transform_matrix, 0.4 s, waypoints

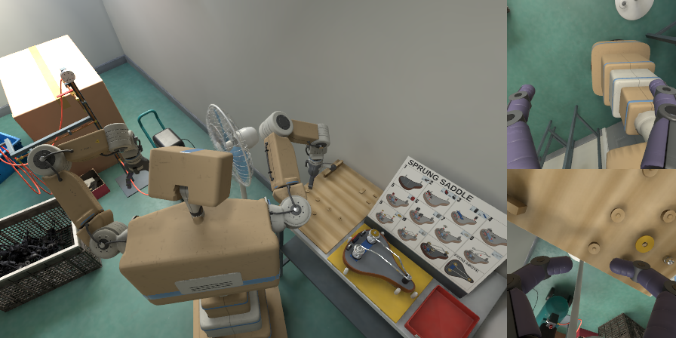R 352 -449 84, 0 0 -100, -89 46 0, 38, tips 0 -28 130, 0 27 131. L 334 237 263, 0 0 -100, 0 -100 0, 126, tips 0 75 146, 0 -74 147. Base. Camera -443 -149 1203, 63 -3 -77, -13 -99 -7
right matrix: -0.457 -0.890 -0.005 0.352 -0.890 0.457 0.001 -0.449 0.001 0.005 -1.000 0.084; gripper: 0.038; thumb: 0.000 -0.028 0.130; index: 0.000 0.027 0.131
left matrix: 1.000 0.000 -0.005 0.334 0.000 -1.000 0.003 0.237 -0.005 -0.003 -1.000 0.263; gripper: 0.126; thumb: 0.000 0.075 0.146; index: 0.000 -0.074 0.147
base: 0.000 0.000 0.000

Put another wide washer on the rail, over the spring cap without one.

right matrix: -0.457 -0.890 -0.001 0.347 -0.890 0.457 -0.001 -0.446 0.001 0.000 -1.000 0.088
left matrix: 1.000 0.000 0.001 0.328 0.000 -1.000 0.000 0.241 0.001 0.000 -1.000 0.264
base: -0.058 0.037 0.000
